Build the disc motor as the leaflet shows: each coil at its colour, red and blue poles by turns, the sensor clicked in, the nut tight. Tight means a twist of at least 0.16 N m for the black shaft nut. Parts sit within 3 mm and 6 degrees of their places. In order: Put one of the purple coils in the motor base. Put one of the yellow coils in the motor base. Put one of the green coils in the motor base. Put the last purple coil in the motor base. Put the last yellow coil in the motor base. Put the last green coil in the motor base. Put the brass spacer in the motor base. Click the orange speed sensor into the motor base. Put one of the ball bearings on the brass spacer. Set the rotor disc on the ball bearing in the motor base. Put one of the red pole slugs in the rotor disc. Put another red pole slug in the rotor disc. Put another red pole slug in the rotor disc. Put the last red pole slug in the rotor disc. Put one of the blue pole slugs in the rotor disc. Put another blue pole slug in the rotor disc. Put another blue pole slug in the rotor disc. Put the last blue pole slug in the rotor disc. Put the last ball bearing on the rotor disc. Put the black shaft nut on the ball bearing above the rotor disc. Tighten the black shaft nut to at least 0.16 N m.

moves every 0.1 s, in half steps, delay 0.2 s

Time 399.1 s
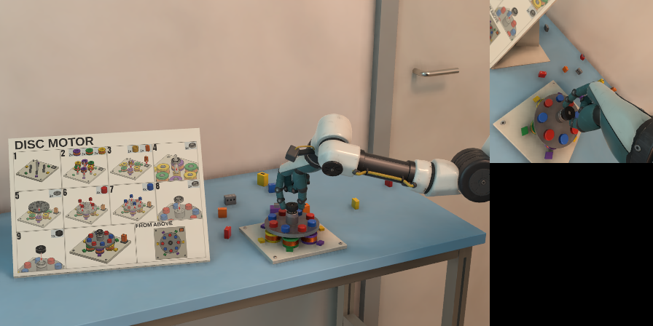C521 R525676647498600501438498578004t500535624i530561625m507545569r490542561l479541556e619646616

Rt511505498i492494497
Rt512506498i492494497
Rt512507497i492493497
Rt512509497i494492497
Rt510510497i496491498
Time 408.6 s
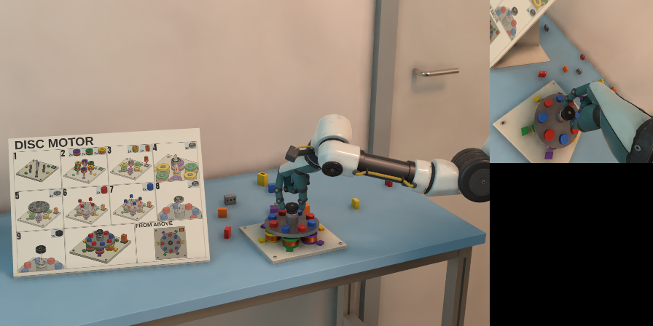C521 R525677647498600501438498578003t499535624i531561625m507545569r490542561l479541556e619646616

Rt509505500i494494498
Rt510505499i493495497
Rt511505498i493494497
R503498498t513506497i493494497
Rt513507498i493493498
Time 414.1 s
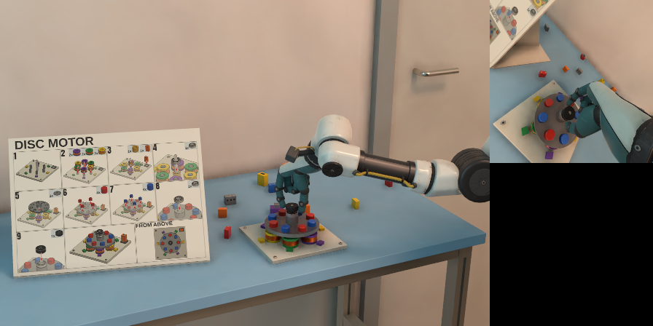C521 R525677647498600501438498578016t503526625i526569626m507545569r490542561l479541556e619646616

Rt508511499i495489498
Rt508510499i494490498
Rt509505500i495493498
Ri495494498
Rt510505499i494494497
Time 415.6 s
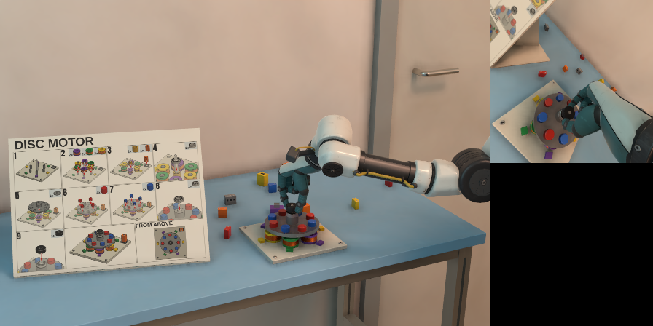C521 R525677648498600501438498578015t516527624i515569626m507545569r490542561l479541556e619646616

Rt485502500i513497500
Rt482507500i516493500
Rt488509500i512492500
Rt497510499i504491499
Rt505511499i497490498
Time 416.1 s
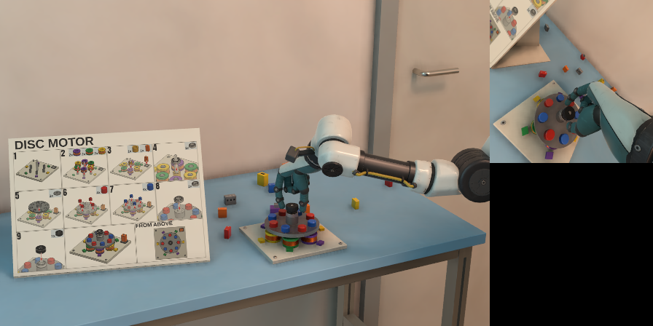C521 R525677647498600501438498578014t500527625i529567626m507545569r490542561l479541556e619646616

Rt508511499i494489497
Rt509506500i495493498
Ri495494498
Rt510505499i494494498
Rt511505499i493495498
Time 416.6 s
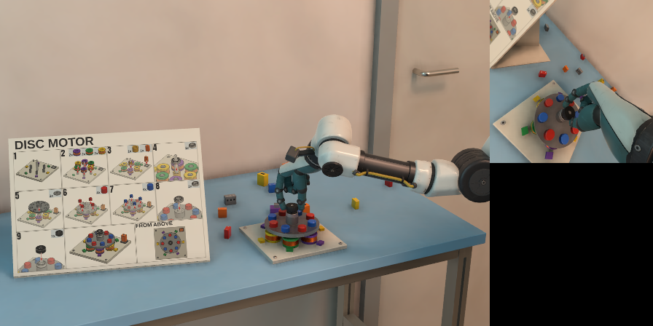C521 R525677647498600501438498578003t500535624i530561625m507545569r490542561l479541556e619646616

Rt511505498i492494497
Rt512506497i492493497
Rt512508497i492492497
Rt511509497
R503496498t509510498i497491498
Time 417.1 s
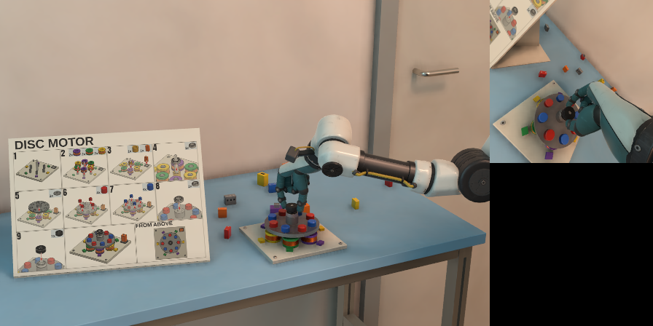C521 R525677647498600501438498578012t508529624i521566626m507545569r490542561l479541556e619646616

Rt504500500i498501500
Rt503497500i499504500
Rt501496500i499504500
Rt496497500i504503500
Rt488500500i511499500
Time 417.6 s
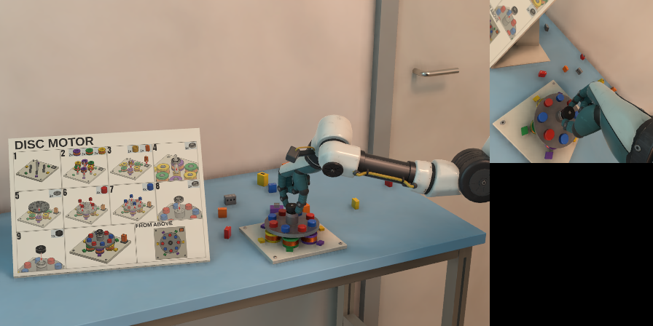C521 R525677647498600501438498578017t516526624i515570626m507545569r490542561l479541556e619646616

Rt483506500i516494500
Rt484508500i514492500
Rt492509499i506491499
Rt502510499i499491499
Rt508512499i494489498
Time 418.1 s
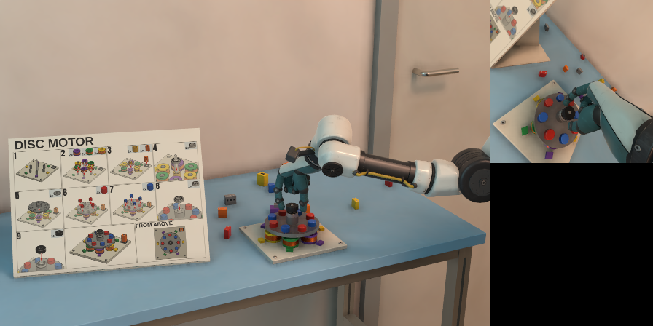C521 R525677647498600501438499578011t498529625i532566626m507545569r490542561l479541556e619646616

Rt509507500
Rt509506500i495493498
Rt509505499i494494497
Rt510505499i493494497
Rt511505498i492494497
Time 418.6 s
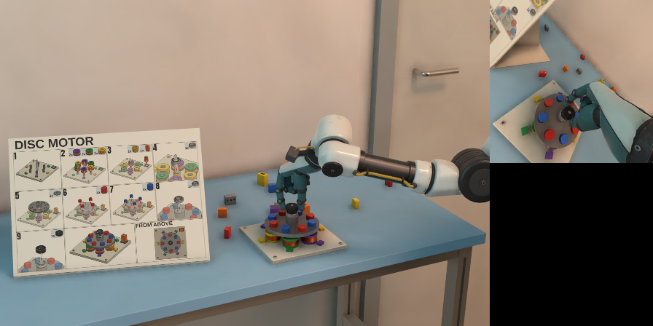C521 R525677647498600501438498578004t501534624i529562626m507545569r490542561l479541556e619646616

Rt512505498i493493497
Rt512507497i493492497
Rt512508497i493491497
Rt512509498i495491498
Rt509509498
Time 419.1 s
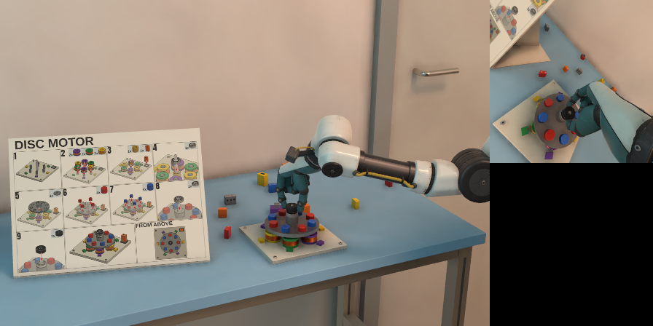C521 R525677648498600501438498578012t507529624i520567626m507545569r490542561l479541556e619646616

Rt508505499i499495499
Rt507498500i499502500
Rt506495500i498505500
hold
Rt500497500
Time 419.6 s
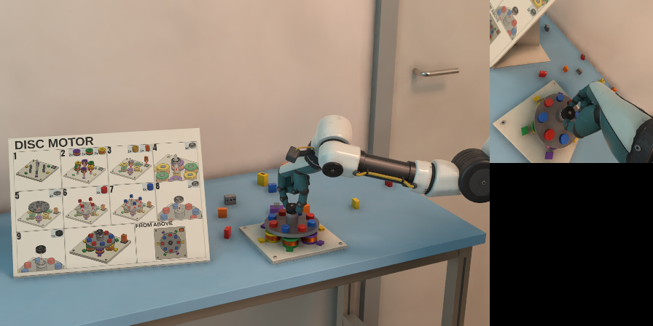C521 R525677647498600501438498578015t514527624i515569626m507545569r490542561l479541556e619646616

Ri501501500
hold
Rt501500500i500499500
Rt499499500i500499499m500499504r500499503l500499501
Rm499499505r500498504l500498503
Rm500499503
Rt499498501i500503501m500499503l500500501
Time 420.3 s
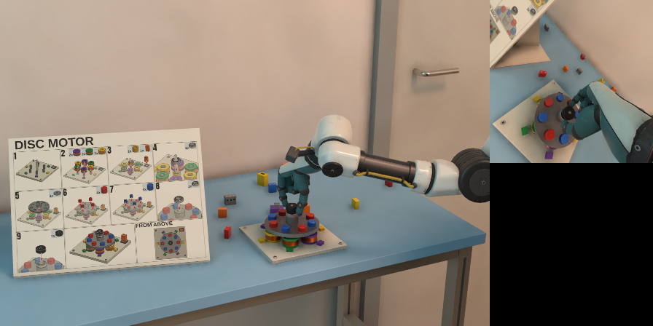C521 R525677647498600501438498578020t516523624i515572626m507544570r490542562l479541556e619646616

Rt500489502i501511502m499501515l501500501
Rt500481502i504523502m498518540
Rt500472499i505527499m498547548
Rt501477498i507522497m499560535r500500501l500500501
Rt500483497i506512497m502548514
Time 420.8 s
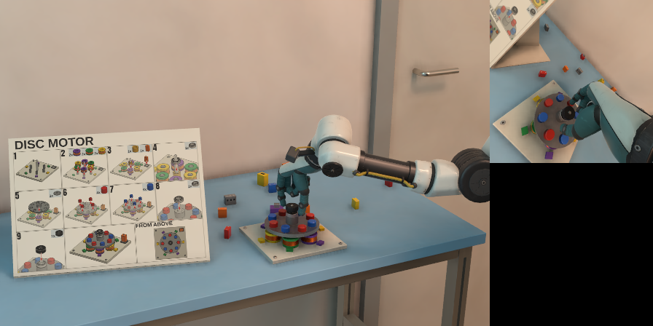C521 R525677647498600501438498578036t515513626i516583627m505544590r490540565l479539559e619646616

hold
Rm502508500
Rt500502501i500498501m500498500
R500496497t500511501i500488501m500489500
R499498498499500498500
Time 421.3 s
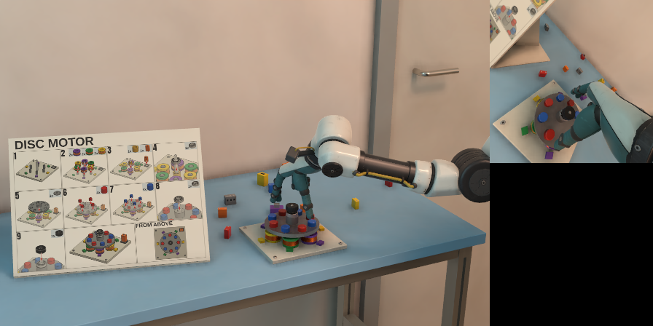C521 R525677647499600501438499578096t515488623i524606624m506605625r490540566l479539560e619646616

Rt500513501i500488500m500489500
Ri500490500m500488500
Rt500504499i500488500m500488500
Rt500502498i500489500m500488500
Rt500507499i500489500m500488500
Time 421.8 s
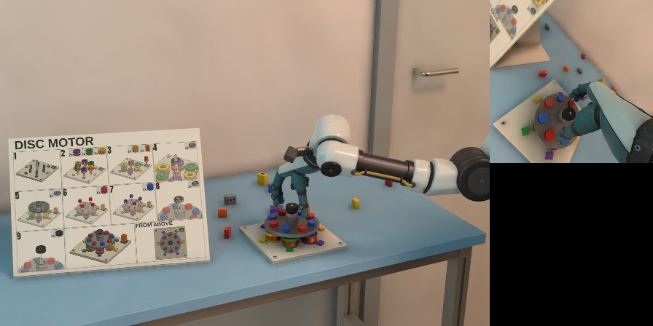C521 R525677647499600500438500578072t515504626i524590626m506591626r490540566l479539560e618645616

Rt500510500i500490500m500489500
Rt500511500i500495500m500494500
Rt500511500i500496500m500497500
Rt500503499i500496499m500497499
Rt500500499i500498500m500498500
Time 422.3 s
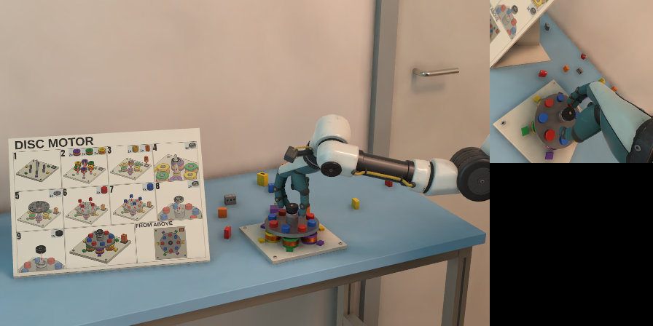C521 R525677647499600500438499578046t515513625i524574626m506573626r490540566l479539560e618645616

Rt500509500i500488500m500488500
Rt500511500m500489500
Rt500511501i500492500m500492500
Rt500511500i500499499m500500499
Rt501509498i499493498m500493497r500500499l500500499
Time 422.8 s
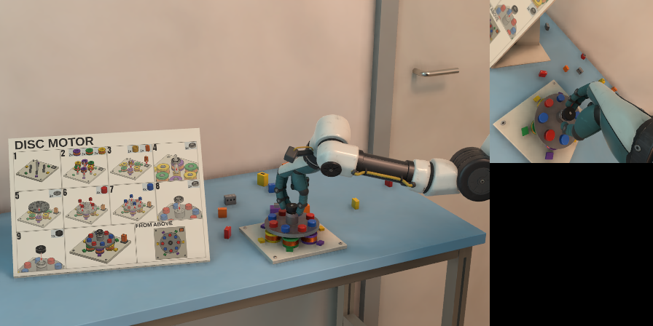C521 R525677648499600500438499578027t515523624i524565626m506566626r490540566l479539560e618645616

Rt502521492i498486495m499486494r500500497l500500497
Rt503531486i496479492m499479490l501500497
Rm499480491r500500497
Rt504533487i496480493m499480491r500500497l501501497
Rr500500497
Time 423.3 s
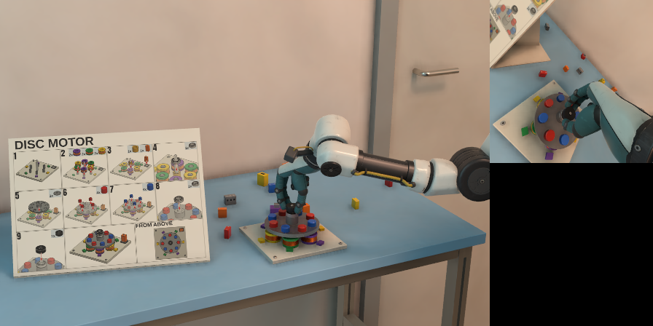C521 R525677648499600500438499578022t515527624i524563625m506564626r490540564l479539557e618645616

Ri498480493r500500497
Rr500500497l500500498
hold
R503496498500504500500r500501497l500500498
R502496496500510500500
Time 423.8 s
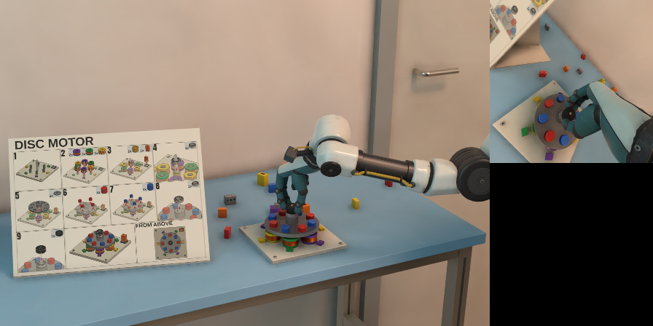C521 R524677648499600500438499578021t515527624i525562626m505564626r490540560l479540554e618645616

R502496496500514500500
R502496496500514500500r499501499l500501499
R505496497500514500500
R505496497499514498500
R505496497499514498500r500501499l500501499
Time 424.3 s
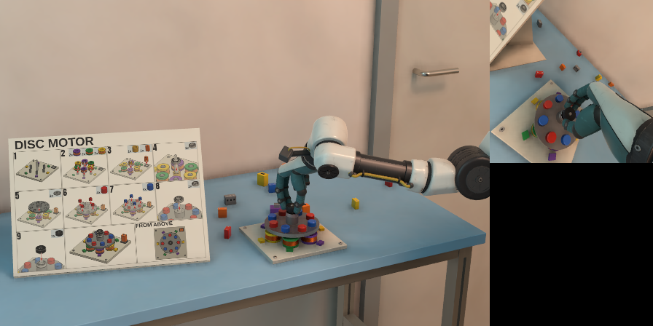C521 R524677648499600500446499584021t514527624i525561626m506564626r490541557l479540552e617644615

R505496497500514500500
R505496497500516500500
R505496497500516500500
R505496497500516500500t509533486r500501500
R505496497499514498500
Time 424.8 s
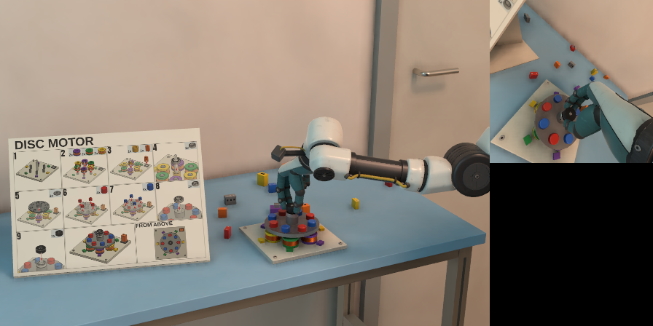C521 R524677648499600500457499590020t512527624i525560625m506564626r490542556l478542551e615642614

R505496497499512498500
R505496497500510500500
Rt511533487
R506496498499506498500
R506496498499506498500
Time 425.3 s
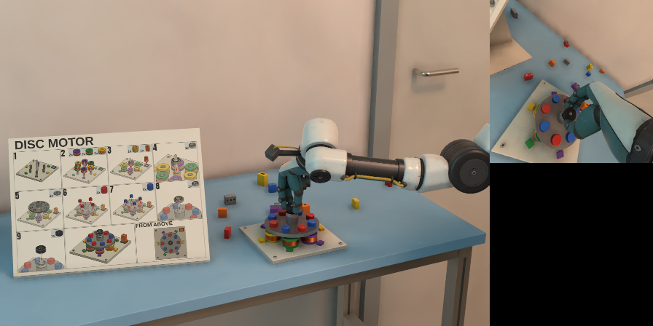C521 R524677648499600500466499594020t511528623i526560625m506564626r490543556l478542551e613640613

R505496497500506500500
R505496497500506500500t512533486i495482493
R505496497500508500500
hold
R505496497499506498500
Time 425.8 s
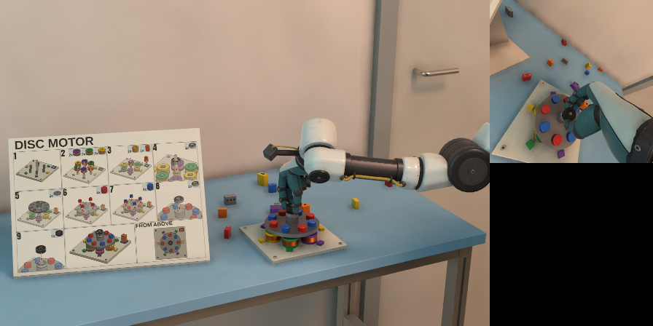C521 R524677648499600500470500595020t512527624i525561626m506564626r490543556l478542551e612639613

R505496497499506498500
R503496498500500500500t512533486i495480492
hold
R503496498
hold
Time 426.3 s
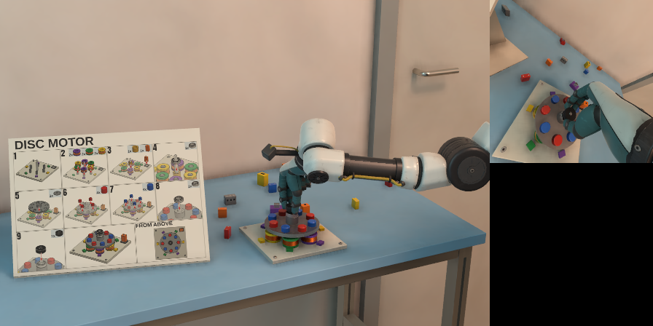C521 R524677648499600500471499596020t513527624i525561626m506564626r490543556l478542551e612638613

hold
Rt509526491i497485494m500485493
Rt503509498i499495498m500495498
Rt500499500i500501500m500501500
Rt500497500i500503500m500503500
R503496498500500500500t500495500i499505500m500504500
Rt501493500i500511499m500507499r500498503l500498504
Rt501496500i499511499r500497504l500499503
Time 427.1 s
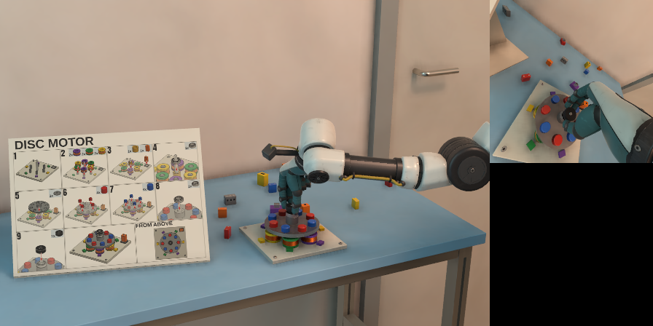C521 R524677647499600500471500596026t513525624i525564626m506567626r490543556l478542551e612638613

Rt502499500i499506499m500503499r500499505l501498506
Rt501502500i499500500m500499500r500499503l501499503
Rr500500502l500500502
Rr500500502l500500502
Rr500500502
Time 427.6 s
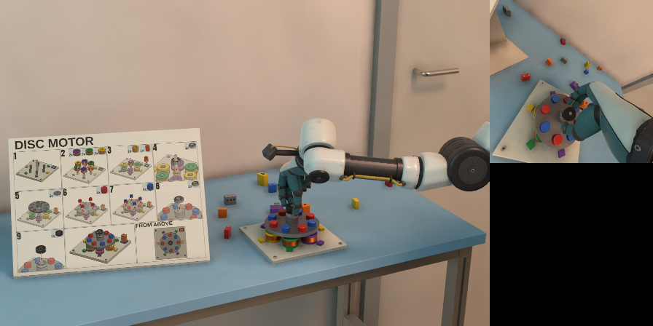C521 R524677647499600500471500596037t515521624i523573625m506572625r490541561l479539556e612639613

R502494499r500500502
Rr500500502l500500502
Rr500500502
Rr500500502
Rl501500501
R503492498
R503474498
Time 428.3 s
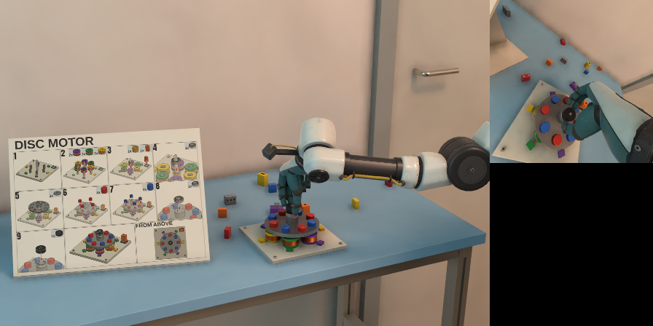C521 R524677648499600500471500596035t515522624i523572625m506571625r490541565l478539559e612638613

R508452497t500493500i500506500m501507500
R520430498t500481500i500518500m501519500
R539422497t500471500i500529500m500529500
R559424497t501473499i500528499m500528500
R576436497t500482498
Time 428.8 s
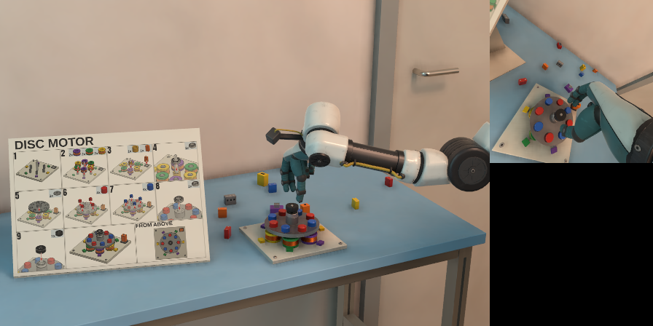C521 R527666648498600500471500596057t515511624i523583626m507583626r490541566l479539560e612639613

R584444497
R584448497
R578452496t500499500
R571456496
R552466497
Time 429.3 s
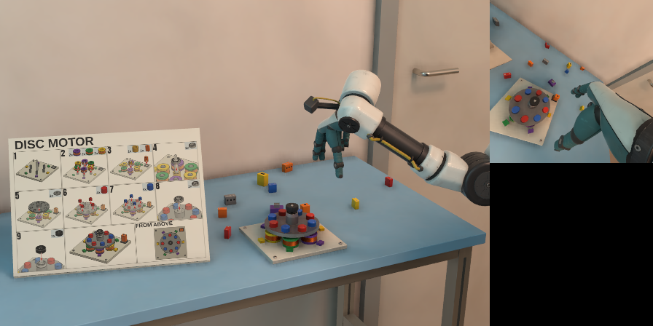C521 R547650647498600500471499596096t515488623i523606624m506606626r490541566l479539560e619646611

R532478497
R518488497
hold
hold
hold
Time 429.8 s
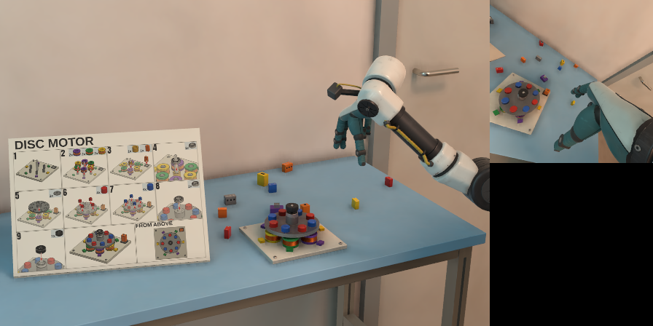C521 R557644647498600500471500596096t515488623i523606624m506606626r490541566l479539560e623648609

hold
hold
hold
hold
hold
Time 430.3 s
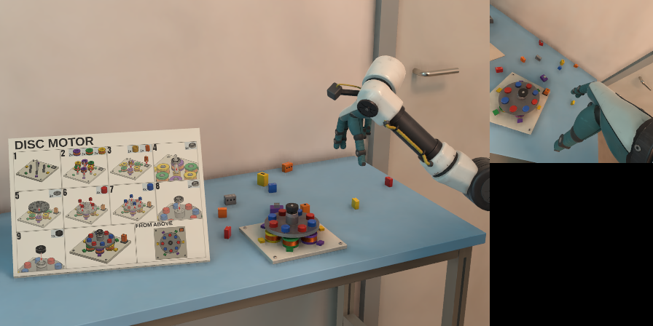C521 R557644647499600500471500596096t515488623i523606624m506606626r490541566l479539560e623648609

hold
hold
hold
hold
hold
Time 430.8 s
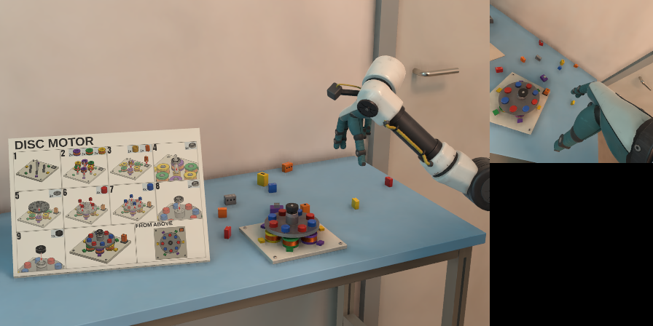C521 R557644647499600500471500596096t515488623i523606624m506606626r490541566l479539560e623648609

done
